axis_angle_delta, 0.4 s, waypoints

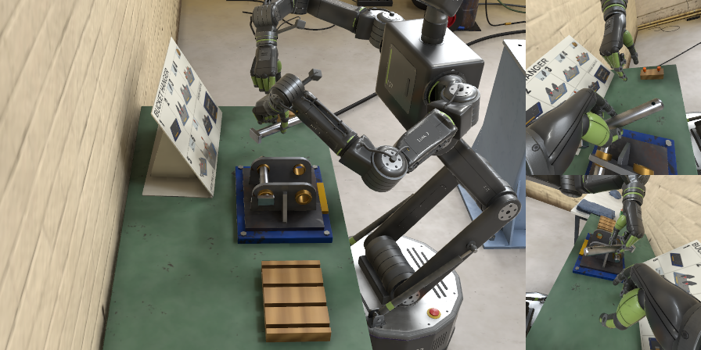R 429 -104 1020, -21 16 -96, 51 86 3, 41, tips 15 8 124, 15 85 126, 6 44 74, -10 40 66, -22 39 60. L 474 52 1020, -25 -9 -96, -35 94 0, 9, tips 15 -29 124, 16 -63 126, 6 -45 63, -10 -43 56, -22 -42 51. Base. Camera 1008 1538 2072, -25 -75 -61, -96 29 3

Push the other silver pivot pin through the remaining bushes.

right position: 0.5 13.7 -1.2; rotation: -0.29 -0.62 0.73 12.4; gripper: 4.2; thumb: 0.0 0.0 0.0; index: 0.0 0.0 0.0; middle: 0.0 0.0 0.0; ring: 0.0 0.0 0.0; little: 0.1 0.0 -0.1
left position: 1.6 14.5 0.1; rotation: -0.02 0.00 1.00 20.4; gripper: 0.0; thumb: 0.3 -2.1 -0.7; index: 0.3 2.2 -0.8; middle: 0.0 0.0 0.0; ring: 0.0 0.0 0.0; little: 0.0 0.0 0.0
base: 0.0 0.0 0.0
